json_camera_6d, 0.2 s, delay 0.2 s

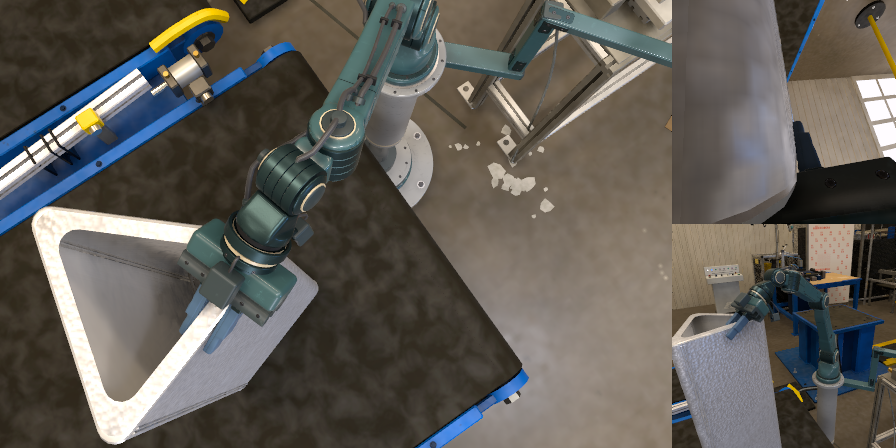R -148 120 724, -48 74 46, 81 58 -9, 23. Camera 2141, 0 -15 -99
{"arm": {"position": [-0.148, 0.120, 0.724], "rotation": [0.337, -0.329, 0.882, 0.808, 0.582, -0.091], "gripper": 0.023}}

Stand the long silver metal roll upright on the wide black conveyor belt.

{"arm": {"position": [-0.175, 0.117, 0.744], "rotation": [0.336, -0.323, 0.885, 0.787, 0.613, -0.075], "gripper": 0.000}}
